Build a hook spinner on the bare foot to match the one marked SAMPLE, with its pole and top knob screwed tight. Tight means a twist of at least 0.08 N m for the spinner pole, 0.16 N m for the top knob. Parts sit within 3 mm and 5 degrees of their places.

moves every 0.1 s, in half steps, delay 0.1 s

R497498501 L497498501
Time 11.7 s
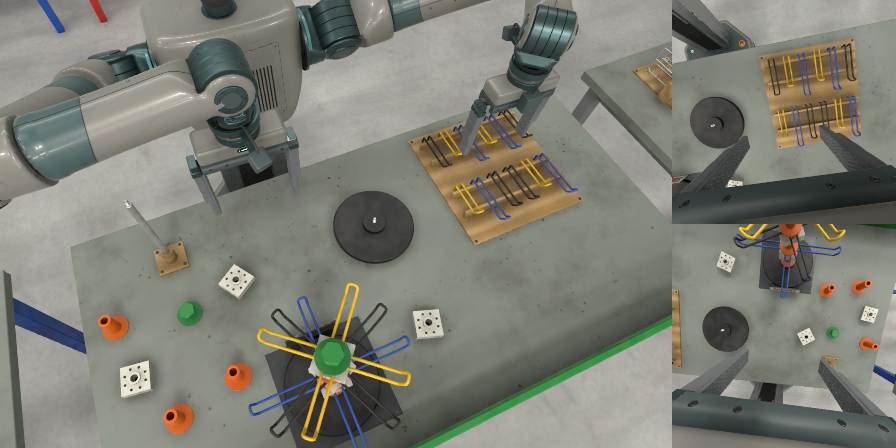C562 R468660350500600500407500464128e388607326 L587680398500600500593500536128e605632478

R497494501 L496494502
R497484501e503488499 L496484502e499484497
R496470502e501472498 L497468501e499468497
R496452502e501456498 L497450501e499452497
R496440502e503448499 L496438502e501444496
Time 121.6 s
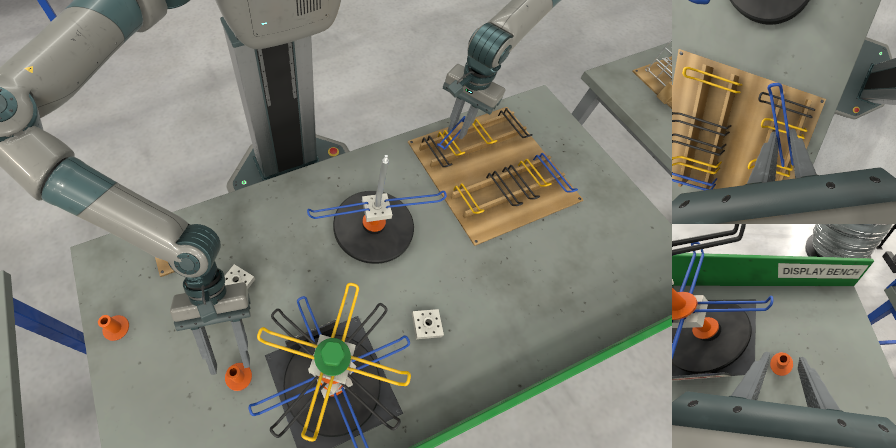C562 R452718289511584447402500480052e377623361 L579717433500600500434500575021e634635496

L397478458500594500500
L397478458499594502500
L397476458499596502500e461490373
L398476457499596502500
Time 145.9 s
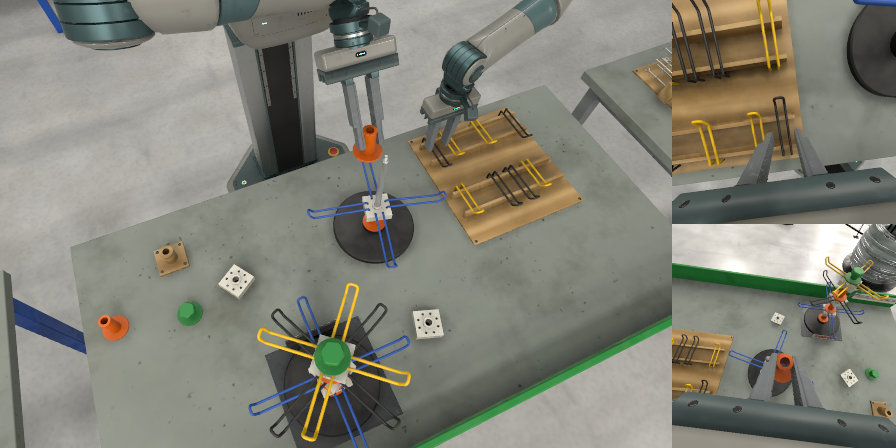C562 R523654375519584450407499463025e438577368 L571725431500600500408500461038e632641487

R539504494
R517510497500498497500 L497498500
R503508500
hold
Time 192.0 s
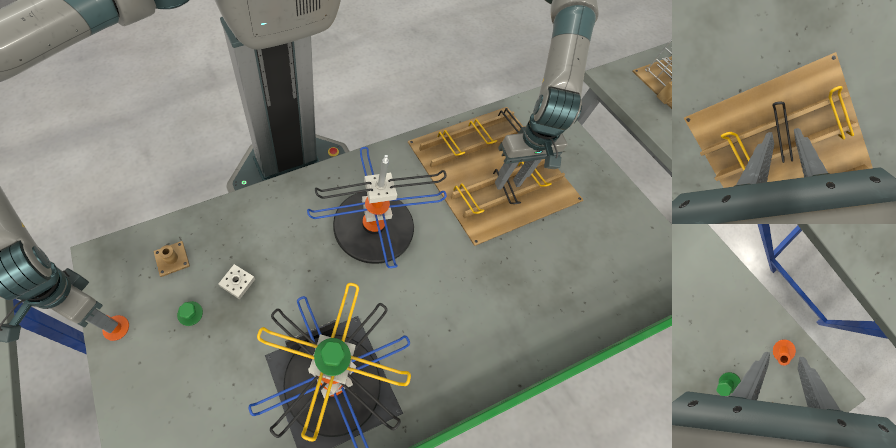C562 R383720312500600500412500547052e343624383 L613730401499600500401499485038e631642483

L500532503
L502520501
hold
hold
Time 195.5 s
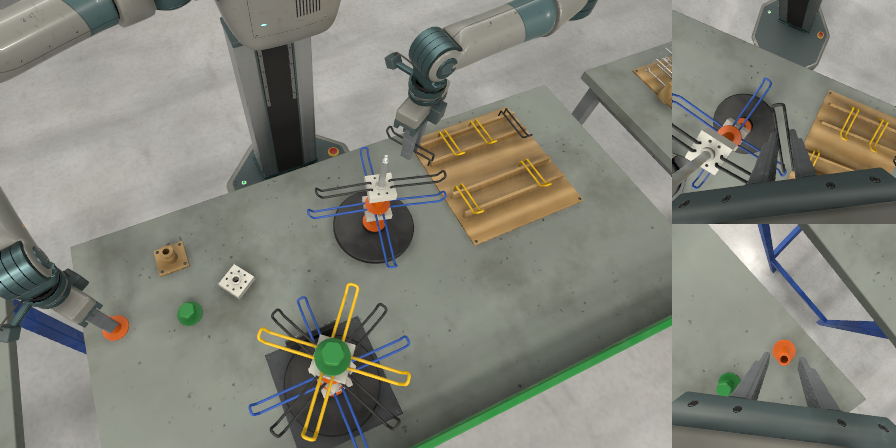C562 R382720312500600500412500547052e343625383 L542693400500600501570499571021e613623442

L412460471499590502500
L428474478499576502500
L446488483500558500500
L470502491500534500500
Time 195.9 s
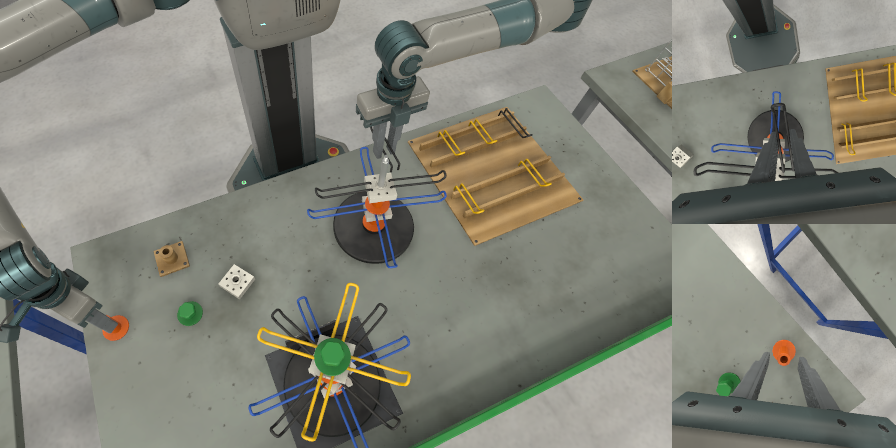C562 R382720312500600500412500547052e343624383 L527687395500600501596499527021e603621431

L485510497499516502500
hold
L500504503
L502500504500500500500
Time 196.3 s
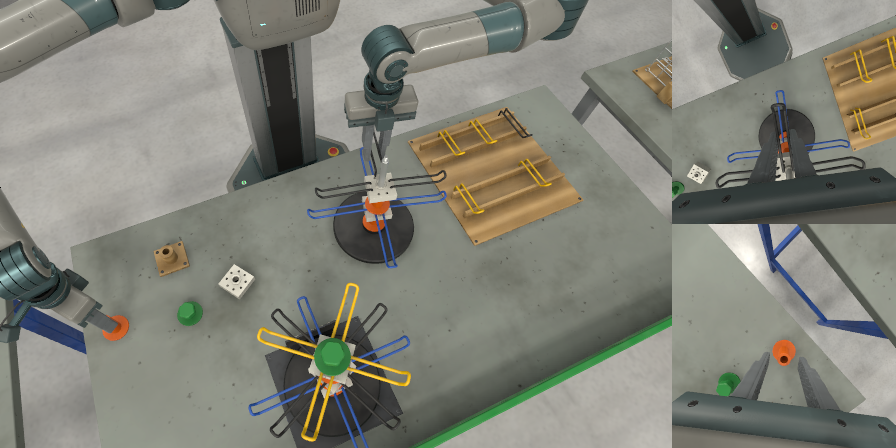C562 R383720312500600500412500547052e343624383 L524689394500600500599500517021e601622430

hold
L500498503
hold
hold
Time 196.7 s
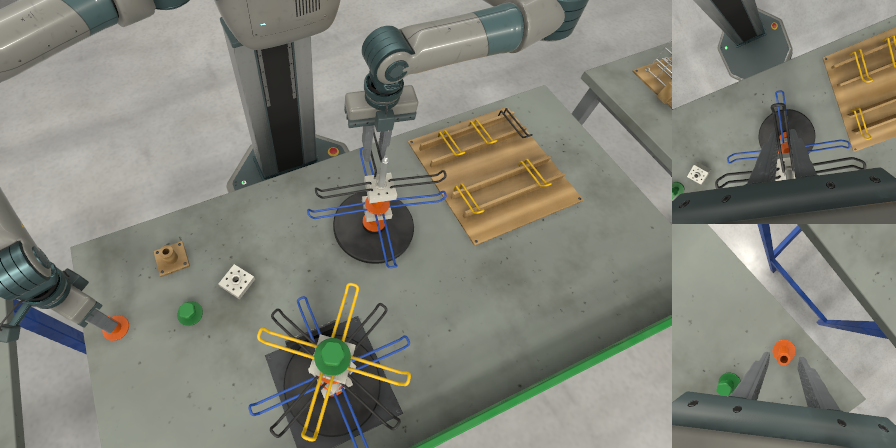C562 R382720312500600500412500547052e343624383 L524689394500600501599500517021e601622430

hold
L502498504
hold
hold
L502498504
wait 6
L500500503
L500504503
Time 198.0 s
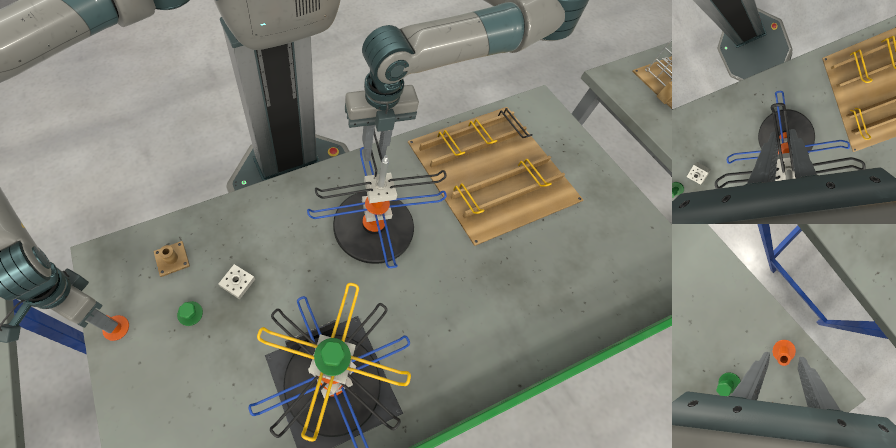C562 R382720312500600500412500547052e343624383 L524689394500600501599500517021e601622430

L500508503
L500512503
L502512504
L502512504
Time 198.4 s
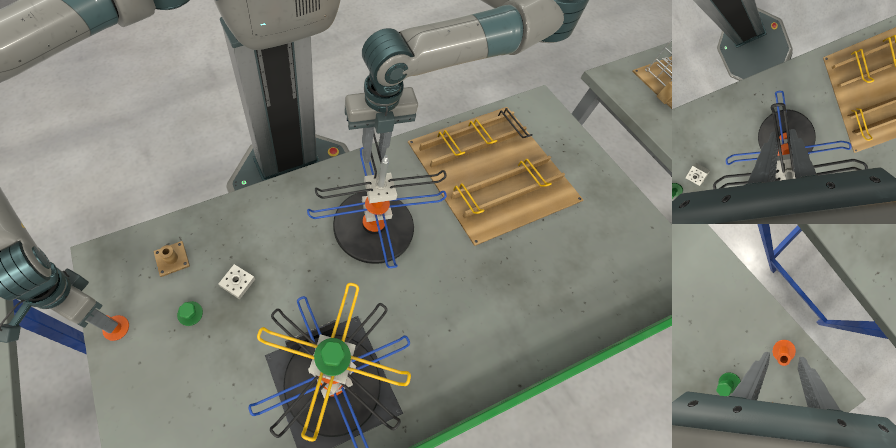C562 R382720312500600500412500547052e343624383 L524691394500600501599500517021e601623430

L503512502
L500514503
L500514503501500498500
L500512503
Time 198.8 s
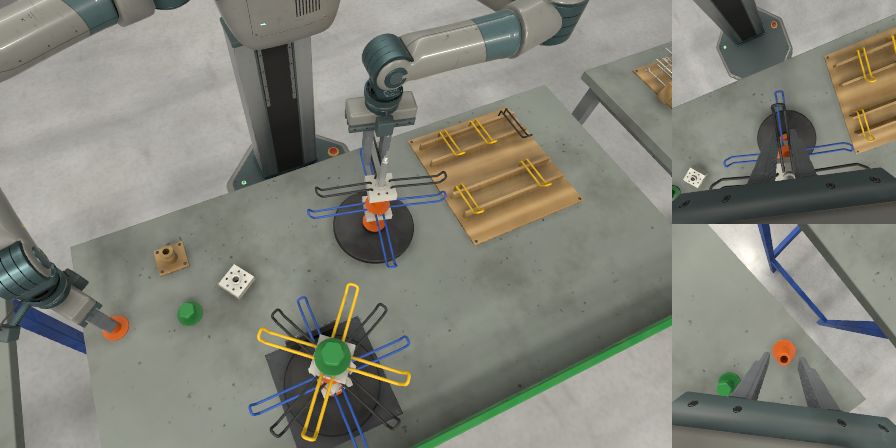C562 R382720312500600500412500547052e343624383 L524693394500600501599500517021e601625430

L500510503
L500508503
hold
hold
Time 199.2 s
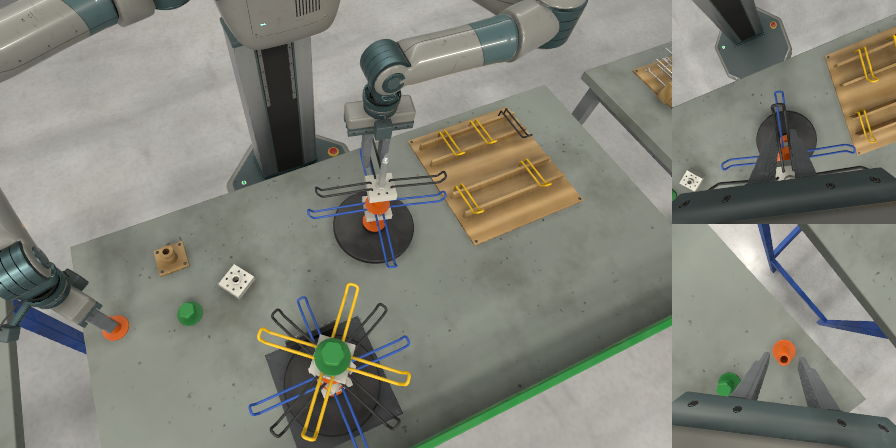C562 R382720312500600500412500547052e343624383 L524695394501600501599499517021e601626430

L503500502500500500517
hold
hold
L500498503
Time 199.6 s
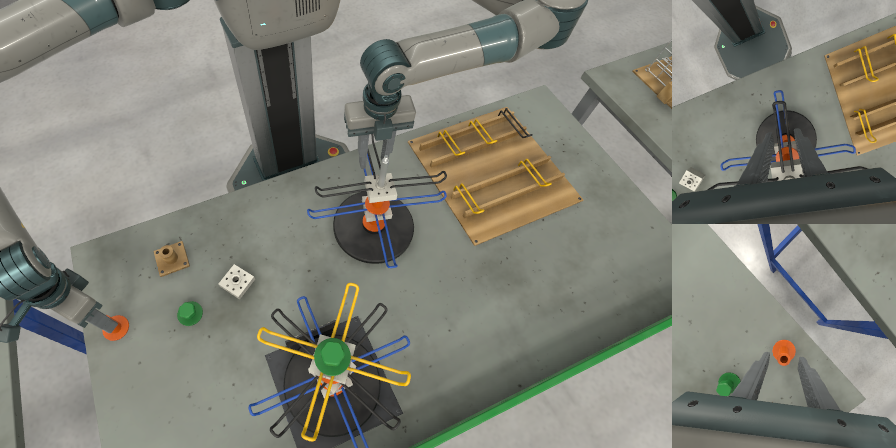C562 R382720312500600500412500547052e343624383 L525695394501600501599499517038e601626430

L500496503
L500484503e498484499
L504468505500498500500
L518444513499484502500
L534426524499468502500
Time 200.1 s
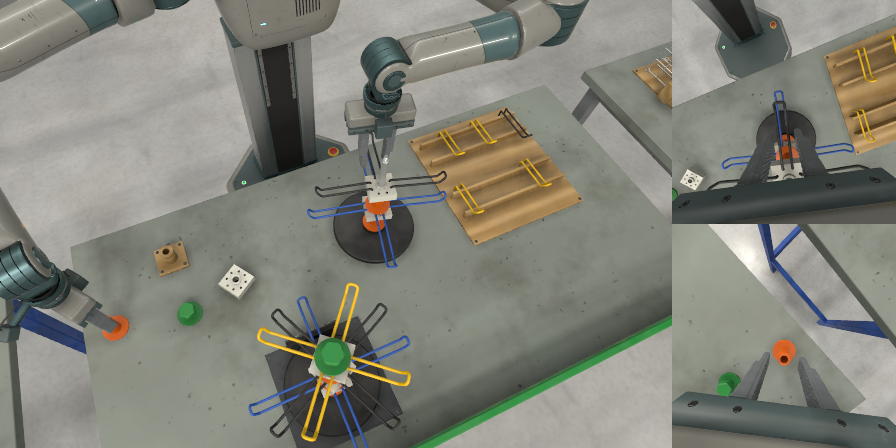C562 R382720312500600500412500547052e343624383 L525692394501600501598499518038e602622430

L562418537500444500500
L583420552500424500500
L597430560500410500500
L604446565500404500500e573466607
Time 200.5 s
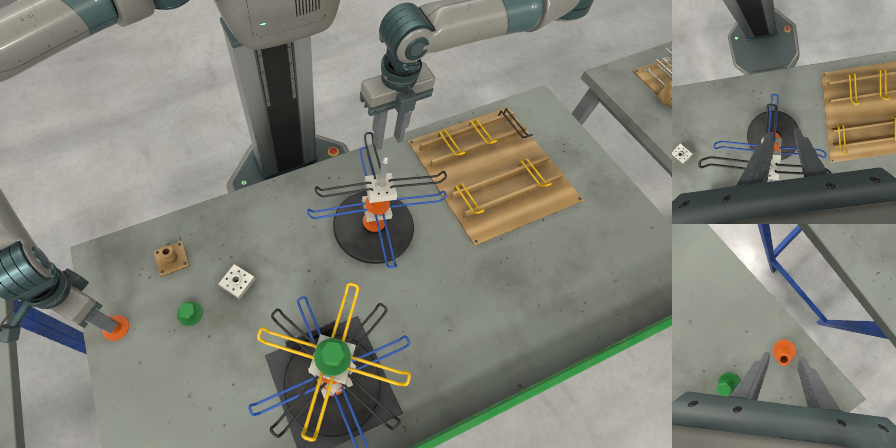C562 R382720312500600500412500547052e343624383 L536679401500600500586499550038e612614443

L605468566502402501500e569474613
L607490564502400501500
L607512564502400501500
L607534564501402498500
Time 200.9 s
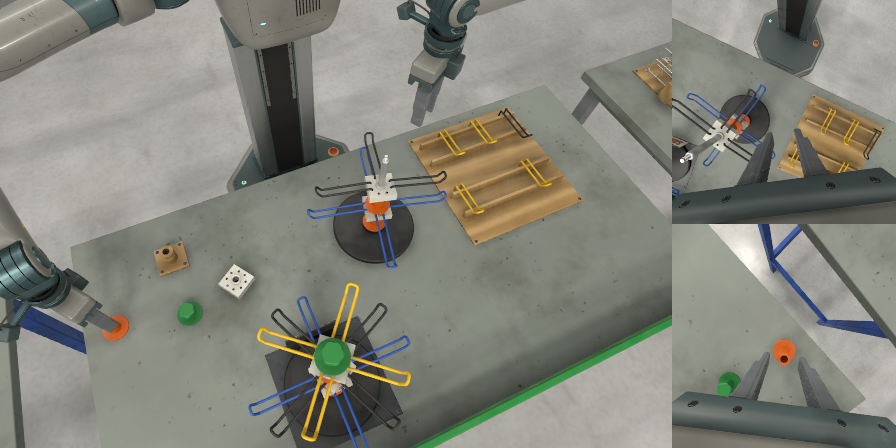C562 R382720312500600500412500547052e343624383 L554674412499600500543500590038e624612464

L605554566501402498500
L605568566501402498500
L607574564500402500500e536546629
L607576564500402500500e525540626
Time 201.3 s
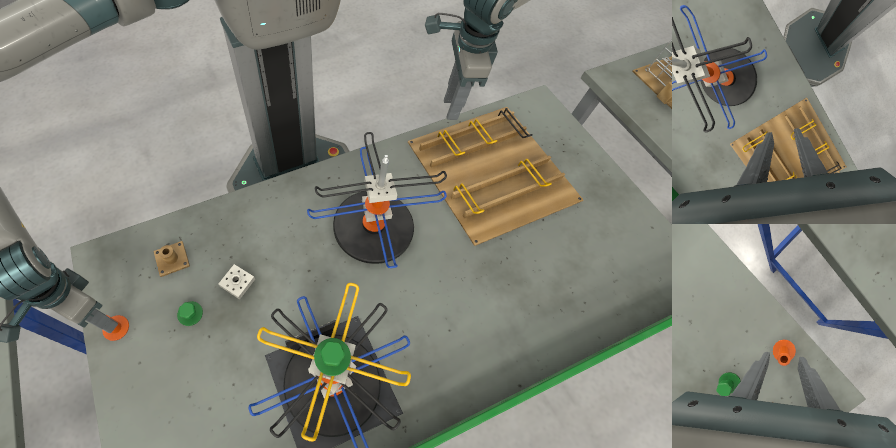C562 R382720312500600500412500547052e343624383 L572683422499600500485499599038e632619486

L607578564500402500500
L605578566501400498500
L605578566501400498500
L607578564500402497500
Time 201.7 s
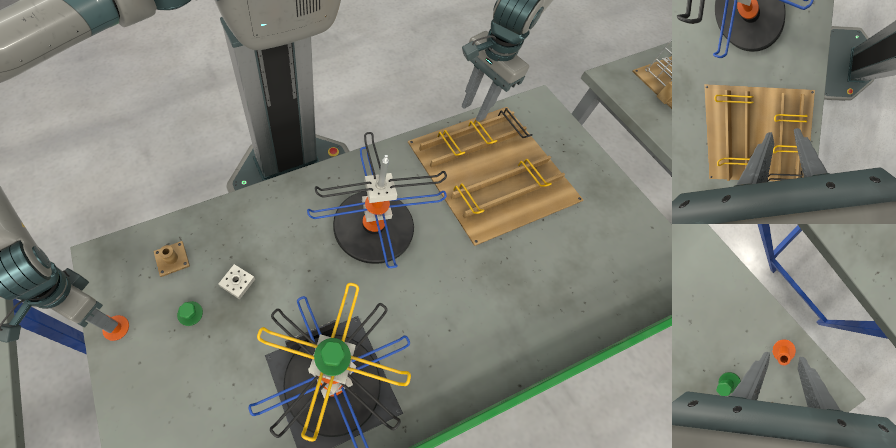C562 R383719312500600500412500547052e343625383 L591697433499600500432499573038e635626509

L607578564500402497500
L607578564500402497500
L605576566501402498500e488510585
L602574563500404497500
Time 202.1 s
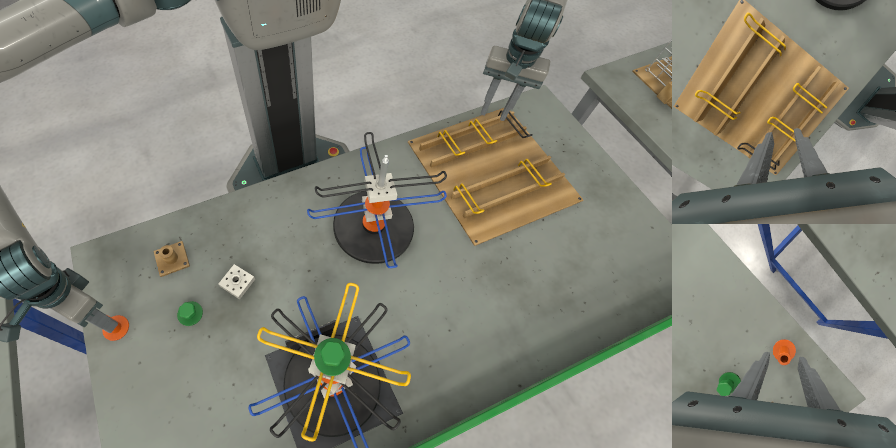C562 R383719312500600500412500547052e343625383 L609711444499600500402499522038e633630527

L594568558500414497500
L578558549500428497500
L558542536498446499500
L537526524498464499500
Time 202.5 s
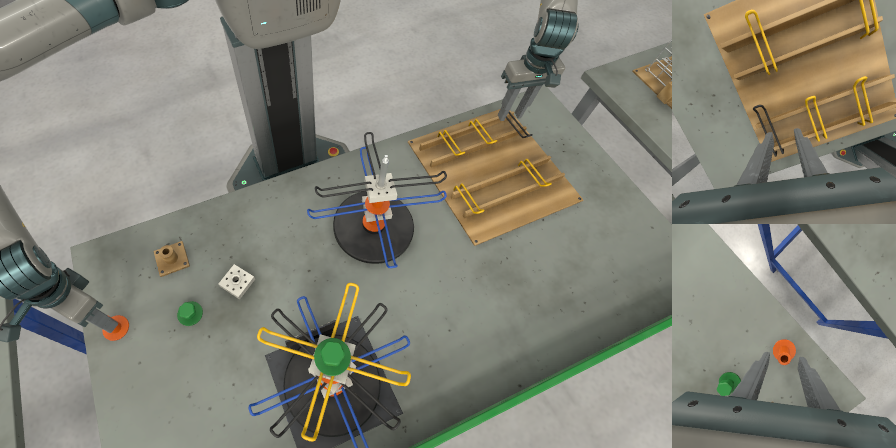C562 R383719313500600500412500547052e343624383 L625723453500600500404500472038e631631535

L519514514
hold
L503500502500498500500
hold
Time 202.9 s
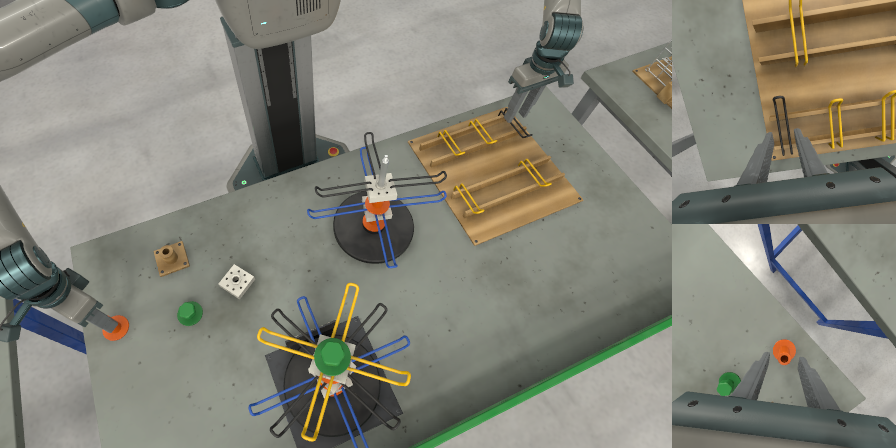C562 R383719312500600500412500547052e343624383 L628725456500600500408500461038e631631537

hold
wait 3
L497498500
L496498499
hold
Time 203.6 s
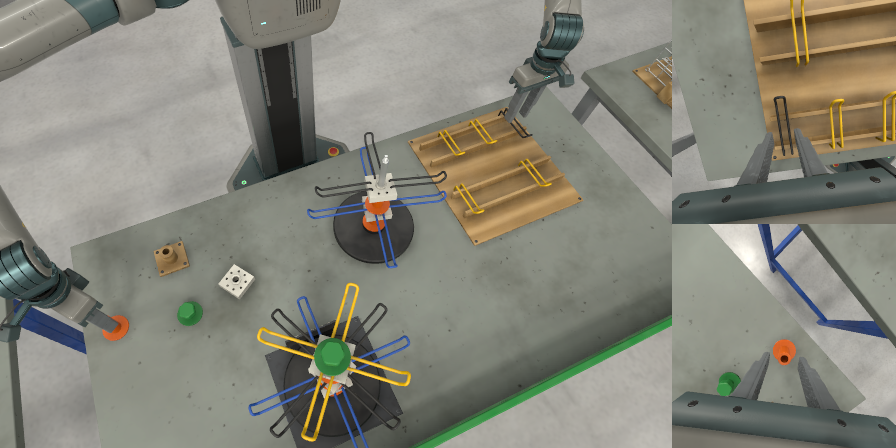C562 R383719312500600500412500547052e343624383 L628725456500600500408500461038e631631537

hold
L499500502
hold
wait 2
L499506502
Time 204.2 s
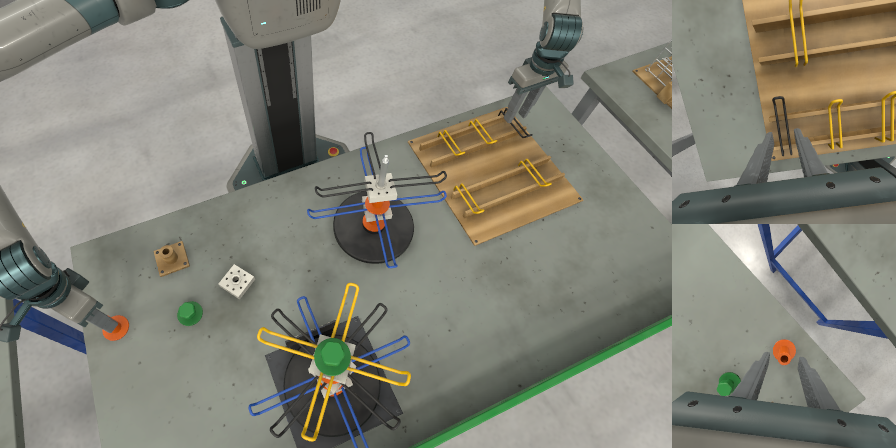C562 R383719312500600500412500547052e343624383 L628725455500600500408500461038e631631537

L499516502
L499530502
L500538500
L500534500
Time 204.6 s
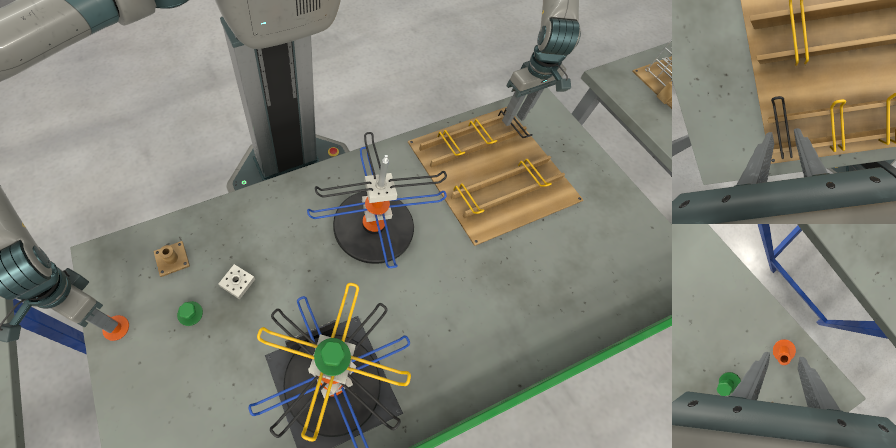C562 R383719312500600500412500547052e343624383 L628730455500600500408500461038e631632535

L500526500
hold
L499504502
hold
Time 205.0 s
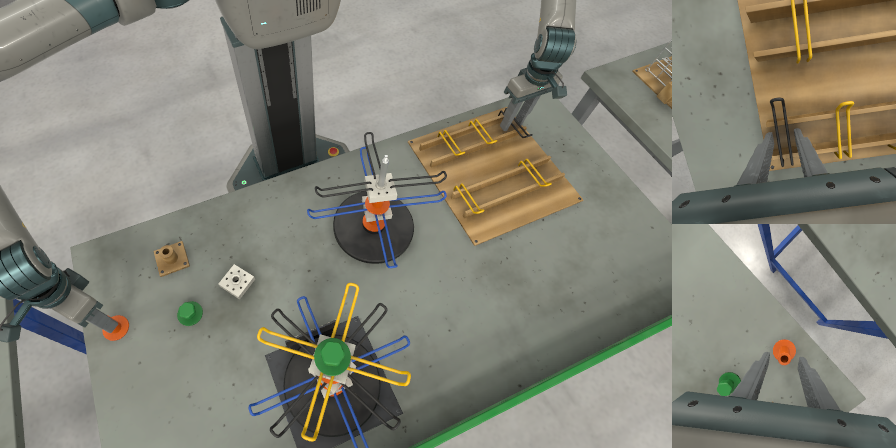C562 R383719312500600500412500547052e343624383 L628733455500600500408500461038e632633534

L500498503501500498462
hold
hold
hold
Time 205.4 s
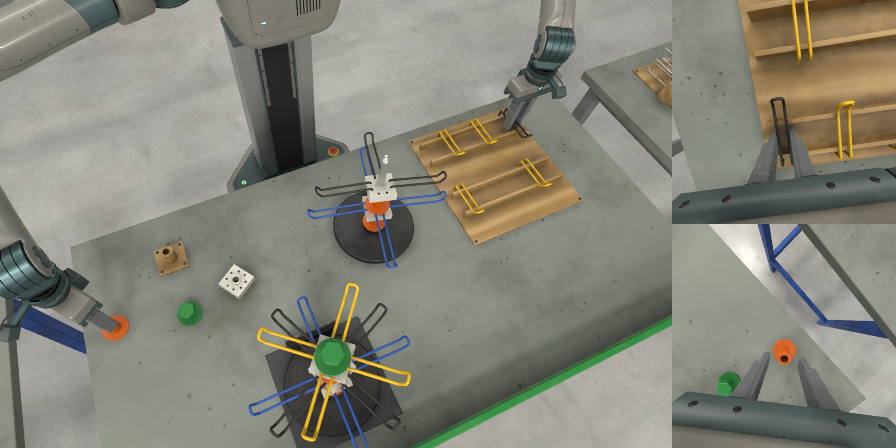C562 R383719312500600500412500547052e343624383 L628733455500600500408500461021e632633534

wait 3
L499488502
L497474500
L490450490
L480432476499502502500
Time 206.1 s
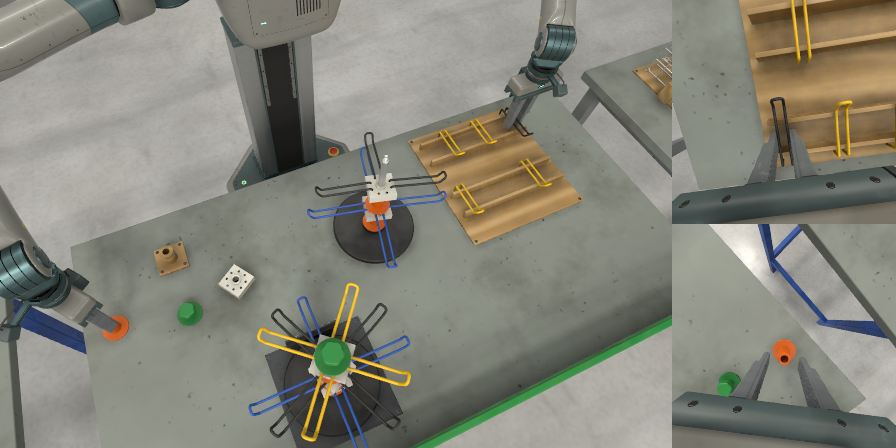C562 R383719312500600500412500547052e343624383 L628730455500600500408500461021e632632534

L463422452499504502500
L446422427500506500500e515490434
L435422409498506499500e518486407
L428422401498508499500
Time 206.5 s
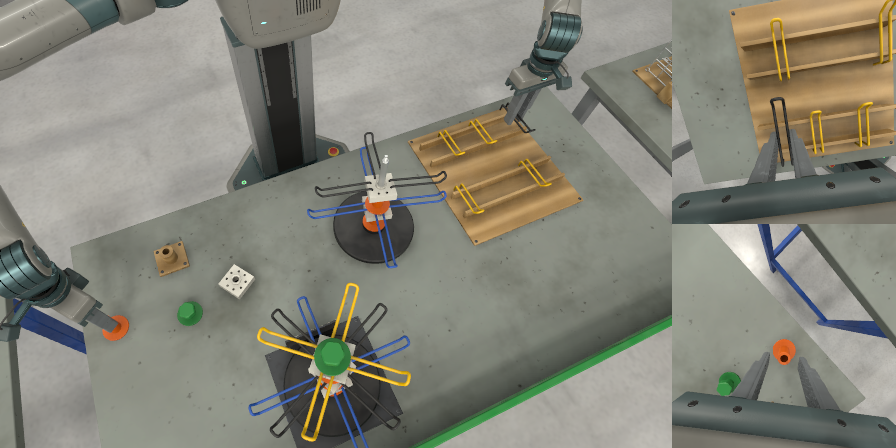C562 R383719313500600500412500547052e343624383 L620716443500600499407500463021e633631526

L426422400
L425420399499508502500
L423420398499508502500
L423422398498508499500
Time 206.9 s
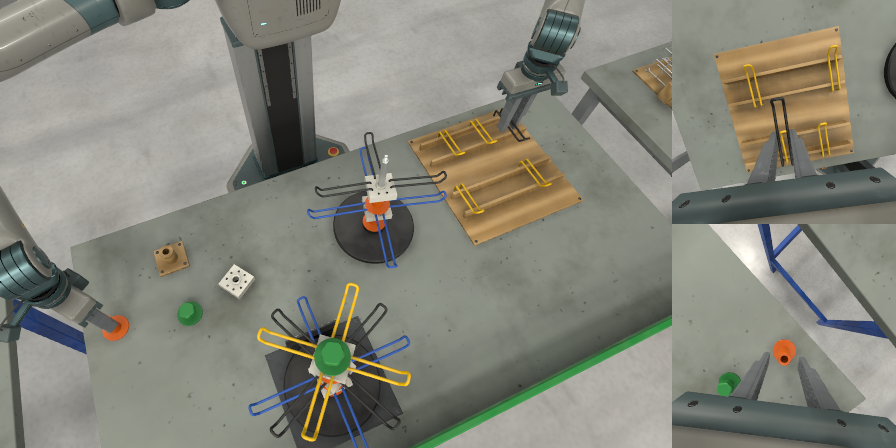C562 R383719312500600500412500547052e343624383 L607703426500600499405500467021e635627506

L423424398498508499500
L420428398497508500500e481466373
L416434401497508500500e474464375
L411442404497506500500e467466375
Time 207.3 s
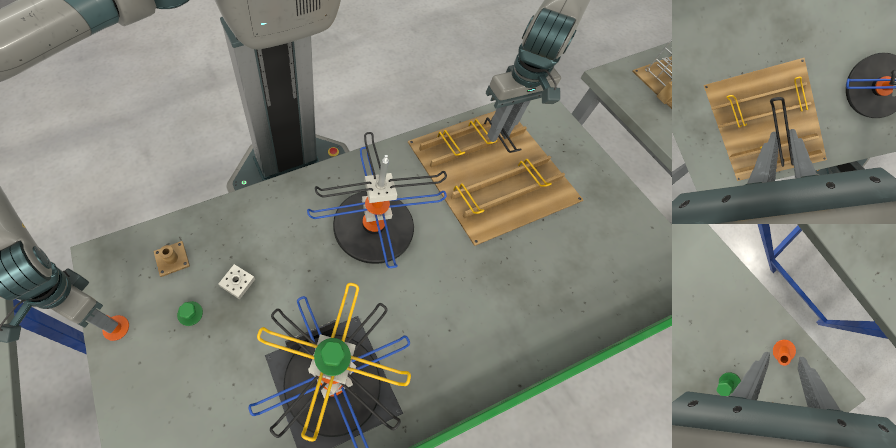C562 R383719312500600500412500547052e343624383 L593690407500600498404500472021e632622485

L403454408498506499500e459470375
L398464409497506500500
L390476413497508500500
L386486416497508500500
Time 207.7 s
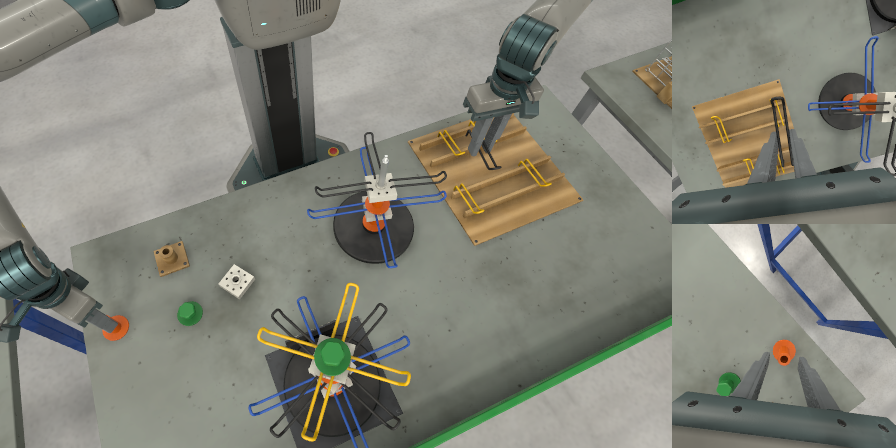C562 R382720312500600500412500547052e343624383 L576684391501600498403500476021e624617463

L381492419497508500500
L378496420497508500500
L377498421497508500500e416492388
L377498421497508500500
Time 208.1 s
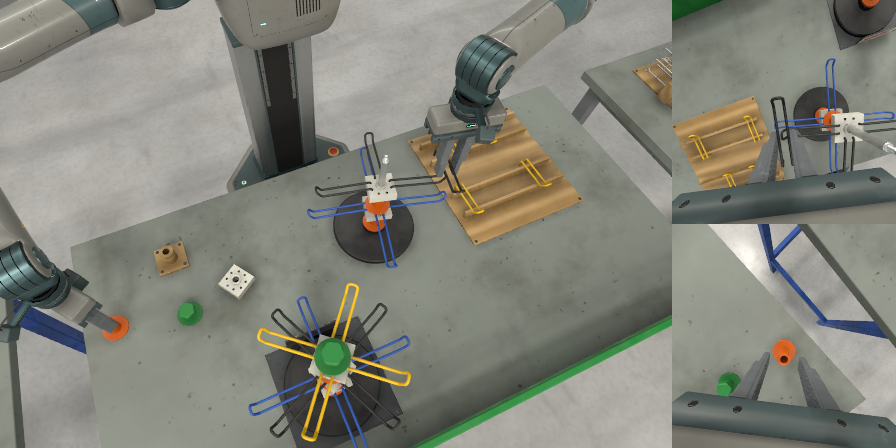C562 R382720312500600500412500547052e343624383 L555683376501600497402500480021e612616442

L378498423496506499500
L383500426496506499500
L404508438497506500500
L429514454
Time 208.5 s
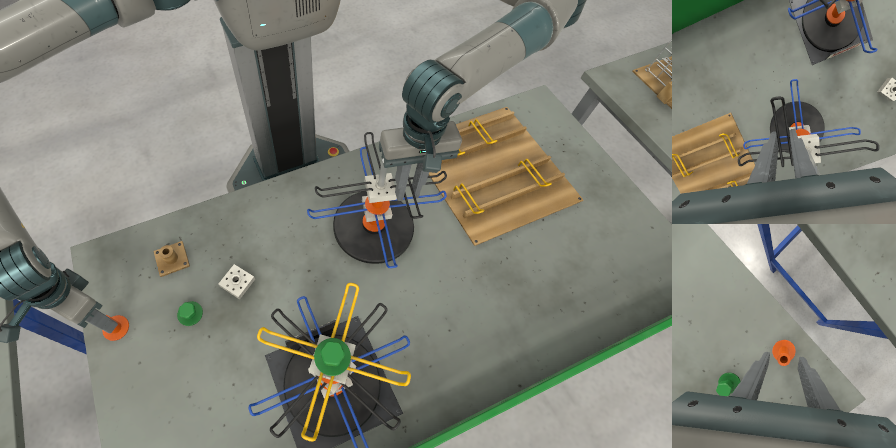C562 R382720312500600500412500547052e343625383 L535684363501600496401501484021e595615425

L461518475
L484514491
L496510499497500500500
hold
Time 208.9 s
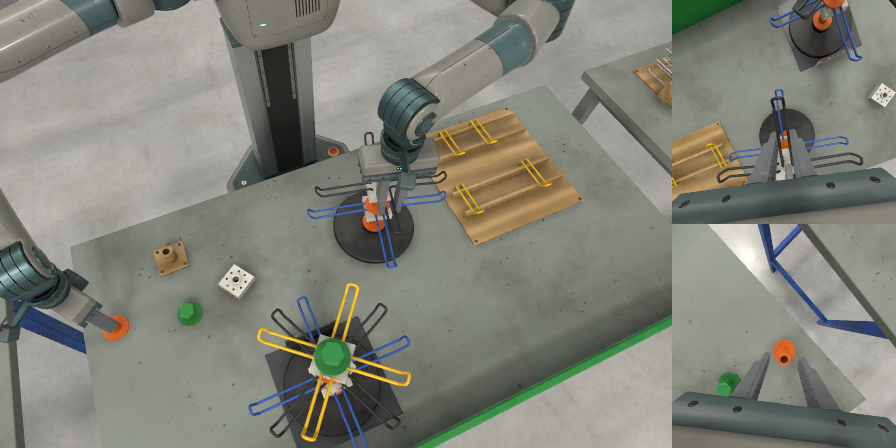C562 R383720312500600500412500547052e343624384 L530687359501600496401500485021e591617422

L500500503
hold
hold
hold
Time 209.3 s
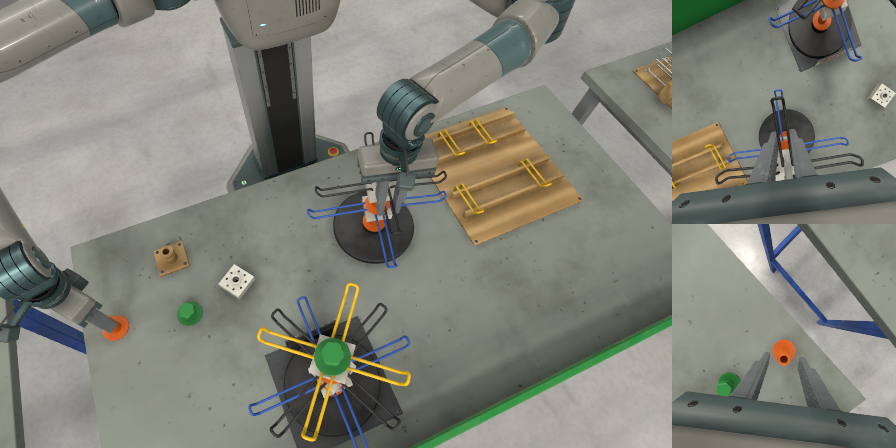C562 R382720312500600500412500547052e343625384 L530687359501600495401500485021e591617422

hold
hold
L504498505
hold
L504498505
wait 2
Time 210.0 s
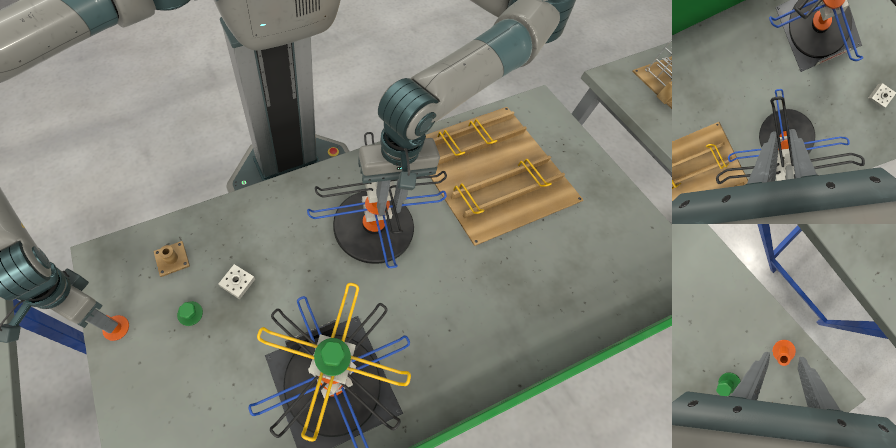C562 R382720312500600500412500547052e343625384 L530687360501600495401500485021e591617422

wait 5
L500500503497500500500
L500504503
L500508503497500500500
L500510503
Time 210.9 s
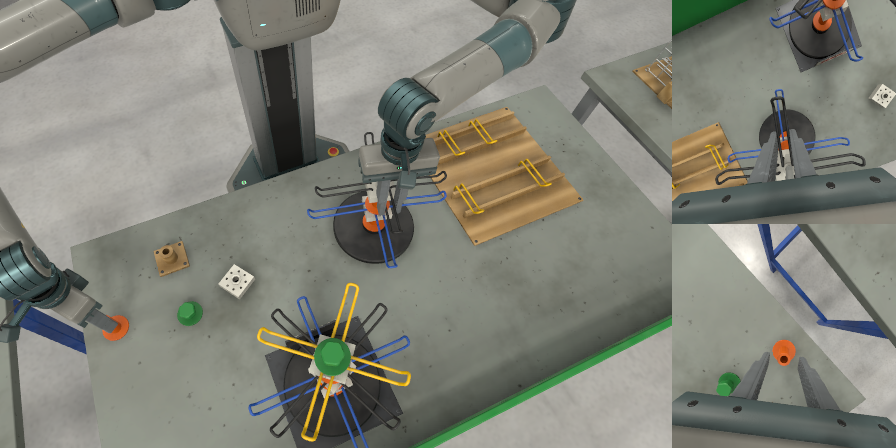C562 R382720312500600500412500547052e343625383 L530688359501600494401500485021e592618422

L500510503
L500512503
L500512503
L502512501
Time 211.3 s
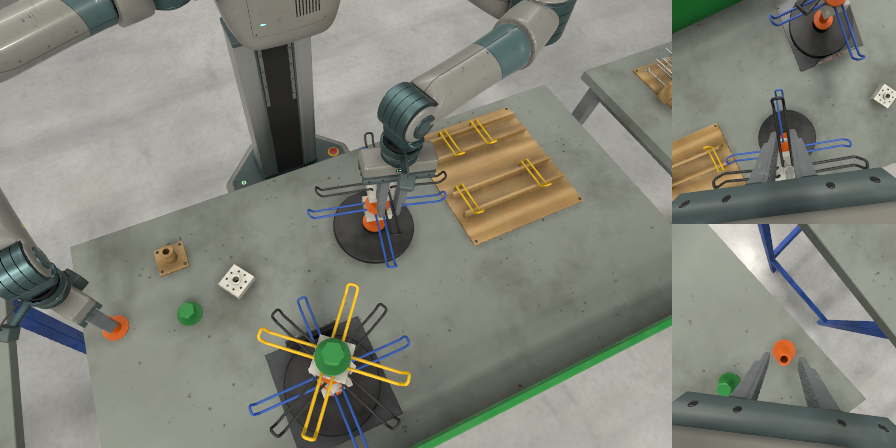C562 R382720312500600500412500547052e343625384 L530690359500600494401500485021e592619422

L502512501
L502512501
L500510503
L500508503
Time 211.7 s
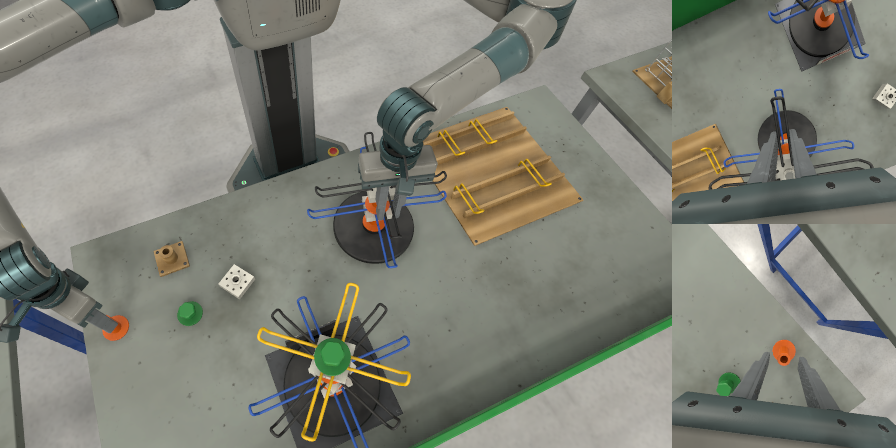C562 R382720312500600500412500547052e343625384 L530692359501600494401500485021e592621422

hold
hold
hold
L500498503498500499517
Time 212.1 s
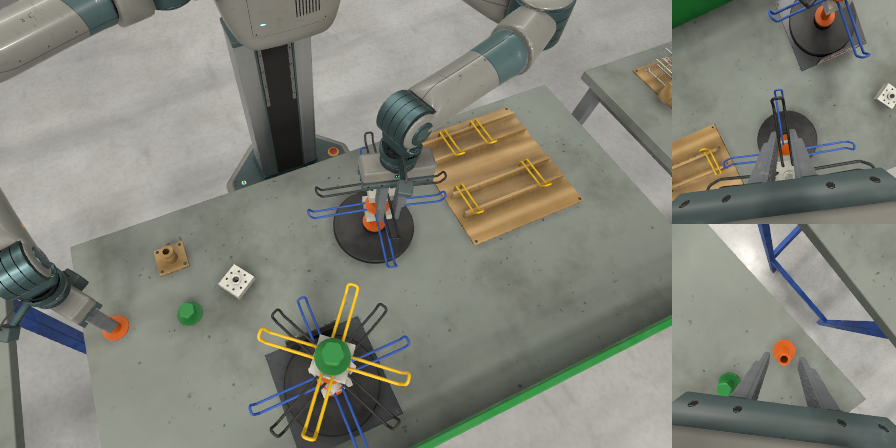C562 R382720312500600500412500547052e343625383 L530693359501600494401500485021e592621422

hold
hold
hold
R500498503 L502496504
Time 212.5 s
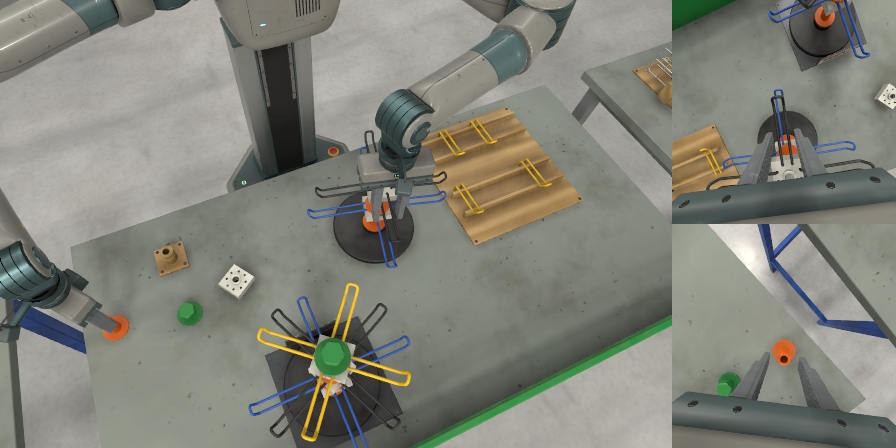C562 R382720312500600500412500547052e343625384 L530693359501600493401500485038e592621422

R500508503 L502484504
R502520504 L506470505
R502540504 L524458507502498501500
R502552504 L548452515502496501500
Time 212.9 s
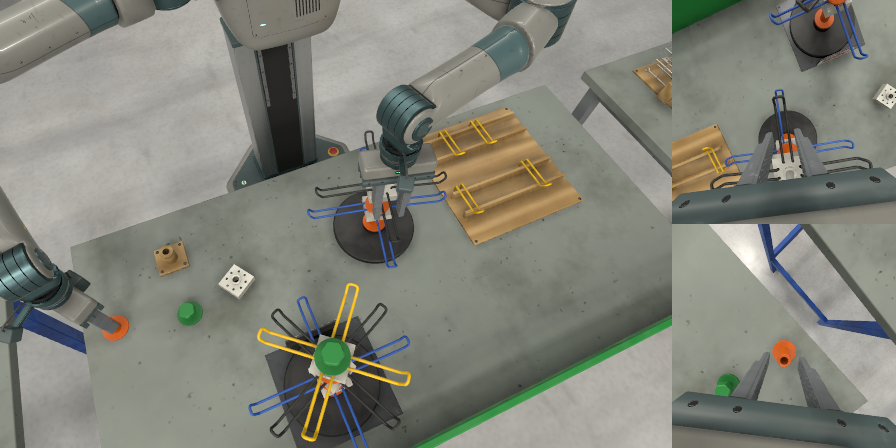C562 R383723312500600500412500547052e344626383 L531689360501600493401500485038e593619423

R502548504 L586462525502494501500
R502534504 L616478534502492501500
L637492539502490501500
R502504504500500500460 L643500541503488500500e576502579
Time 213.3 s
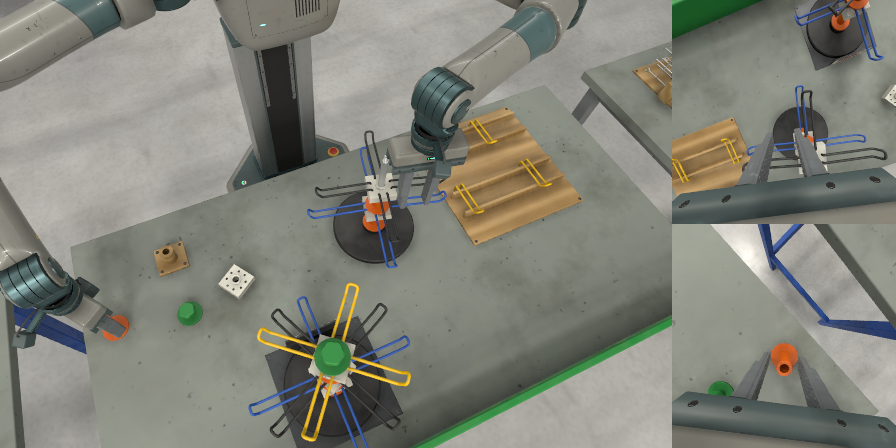C562 R383730313500600500412500547052e345628381 L548685364501600494402499481038e604617433

R500498503500500500460 L638510545504488501500e567504575
R500498503500500500460 L627522547504488501500
R499498502500500500490 L610540549504488501500
R500498503500500500490 L595560553503488500500
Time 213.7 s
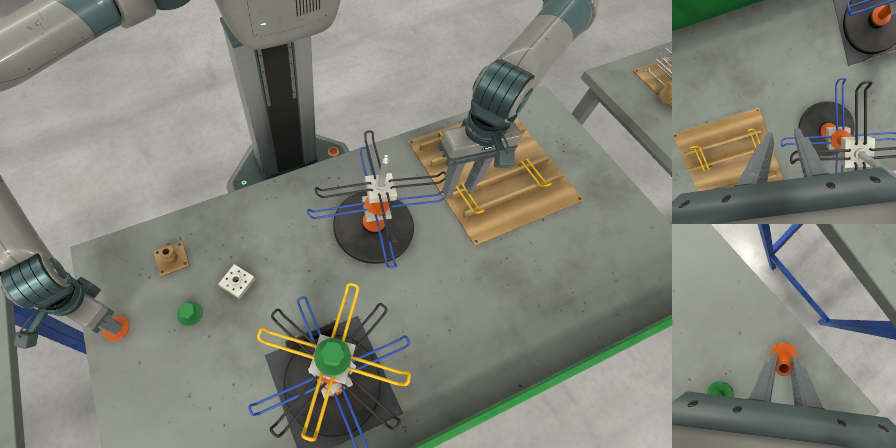C562 R383730313500600500412500547024e345628381 L571688372500600496404499473038e616619447

R500498503500500500490 L577580558503488500500
L563596560503488500500
L549612562503488500500
L536620563503490500500
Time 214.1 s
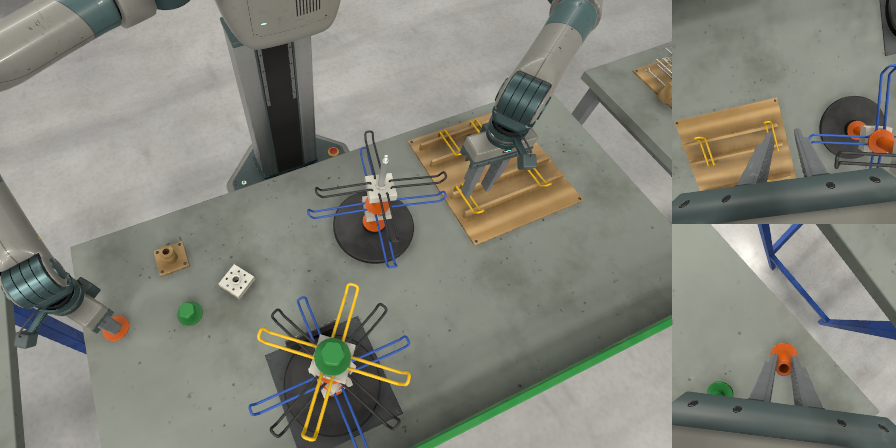C562 R383730313500600500412500547024e345628381 L583704381500600498406500467038e622628458

L527614559503490500500
L521598550502492501500e512544531
L515572538502494501500
L511546525500496500500
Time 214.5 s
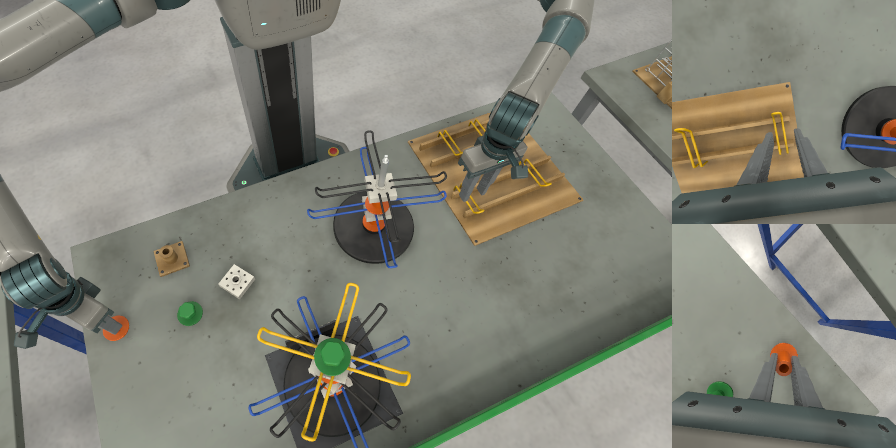C562 R383730313500600500412500547024e345628381 L587722390500600500408500462038e625636464

L506524516500498500500
hold
hold
hold
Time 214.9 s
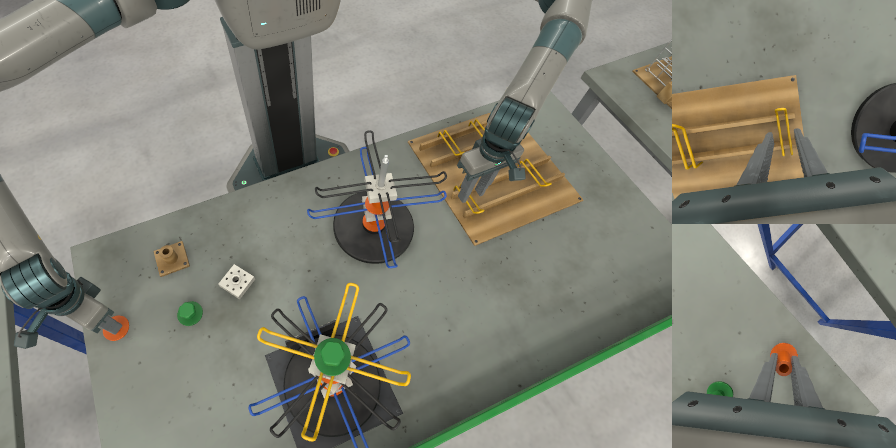C562 R383730313500600500412500547024e345628381 L587725392500600500408500461038e626637465

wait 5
L500498500
hold
hold
L499500502
hold
hold
hold
R502486501
R505472503498502499500
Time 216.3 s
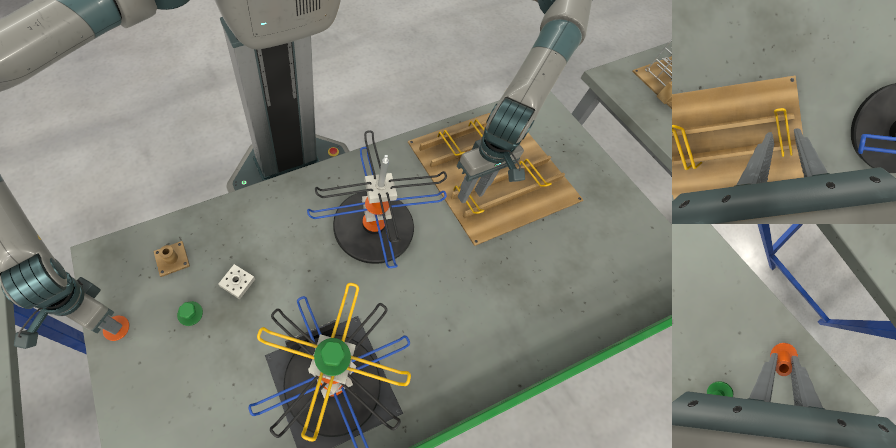C562 R383730313500600500412500547024e345628381 L587725392500600500408500461038e626637465

R522450511498514499500
R544434521500530500500
R576428535500554500500
R604428547500572500500e519468484
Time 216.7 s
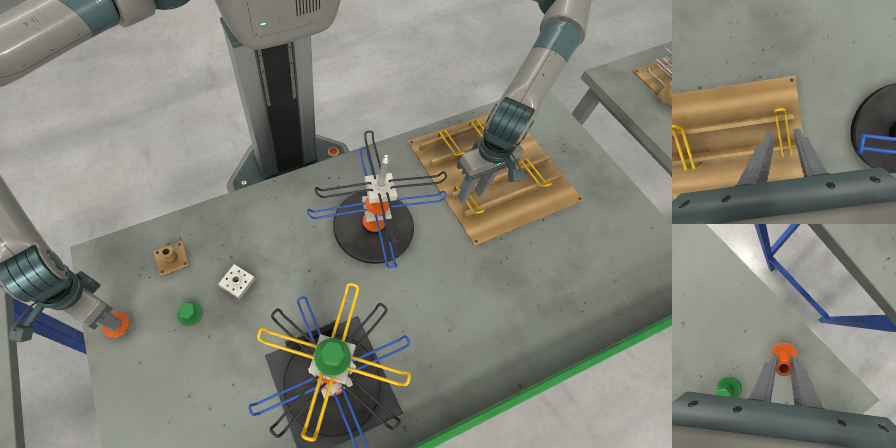C562 R387722315500600500418500557024e344625383 L587725392500600500408500461038e626637465

R621432555500584500500 L502498501
R628434558501588498500
R629434561503590500500
R629434561501592498500
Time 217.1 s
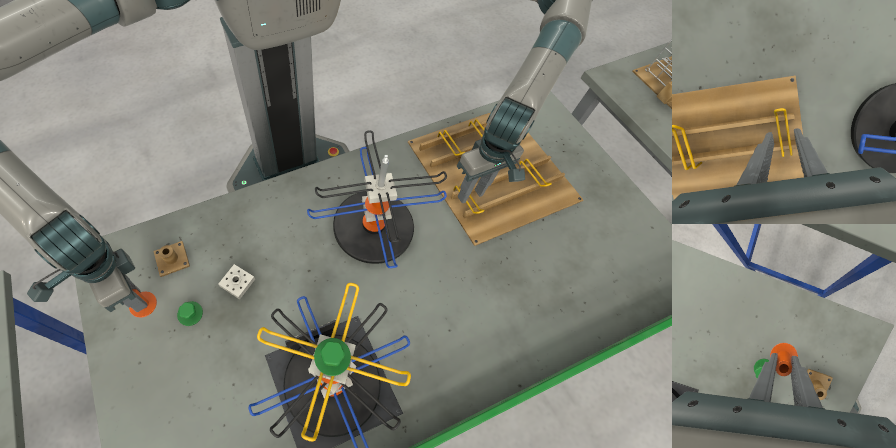C562 R408711323500600499455501589024e348619379 L587725391500600500408500461038e626638465

R630434559501592498500e560462457
R630434559501592498500e566458456
R632434560501592498500e578454453
R632434560501592498500e585456453
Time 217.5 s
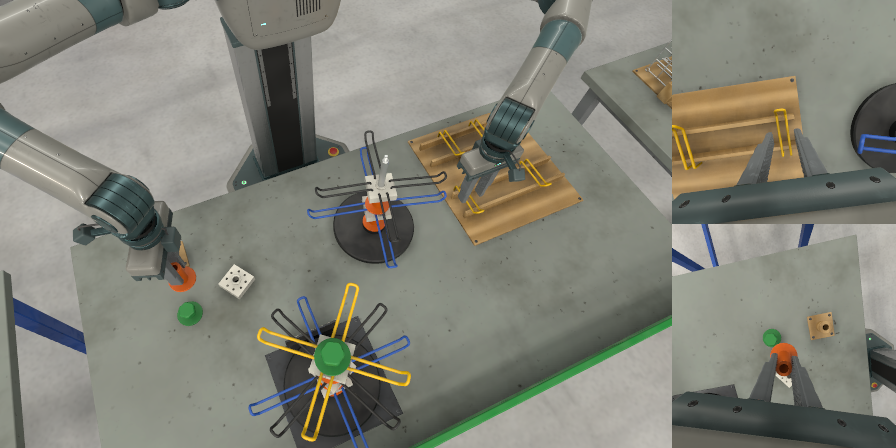C562 R430700333500600499508501600024e358612372 L587725391500600500408500461038e626637465

R630434559501592498500e590450457
R629436561501592498500e598446460
R627436559498592499500
R629436561498592499500
